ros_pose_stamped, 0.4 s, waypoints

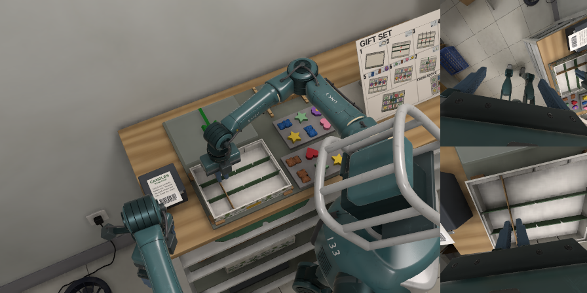R 458 -219 940, 1 0 -100, -75 -66 0, 12. L 477 158 1189, 0 0 -100, 0 -100 0, 110. Base. Camera 186 483 2147, 21 -55 -81, -96 -26 -7
right_pose: {position: {x: 0.4583, y: -0.2192, z: 0.9399}, orientation: {x: -0.912, y: 0.411, z: -0.003, w: 0.000}}
right_gripper: {position: 0.0121}
left_pose: {position: {x: 0.4773, y: 0.1585, z: 1.1888}, orientation: {x: 1.000, y: 0.001, z: 0.000, w: 0.001}}
left_gripper: {position: 0.1100}
base: {forward: 0.0000, left: 0.0000, turn_left: 0.000}

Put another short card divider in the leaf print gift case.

right_pose: {position: {x: 0.4358, y: -0.3148, z: 0.9484}, orientation: {x: -0.981, y: 0.194, z: -0.001, w: 0.001}}
left_pose: {position: {x: 0.4773, y: 0.1583, z: 1.1889}, orientation: {x: 1.000, y: 0.001, z: 0.000, w: 0.000}}
